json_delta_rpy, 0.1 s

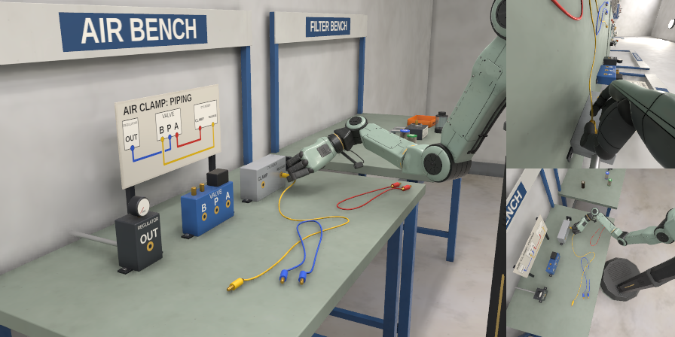R 562 415 39, 46 66 -59, -80 60 5, 6, tips 23 38 128, 24 74 131, 8 52 84, -13 49 74. Base. Camera -975 743 500, 96 -13 -26, -14 -99 -2

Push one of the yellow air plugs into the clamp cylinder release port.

{"arm": {"thumb": {"thumb_x": -0.5, "thumb_y": 0.9, "thumb_z": -0.1}, "index": {"index_x": 0.0, "index_y": -1.4, "index_z": 0.1}, "middle": {"middle_x": 0.0, "middle_y": 0.1, "middle_z": 1.4}, "ring": {"ring_x": 0.2, "ring_y": 0.2, "ring_z": 0.9}}}
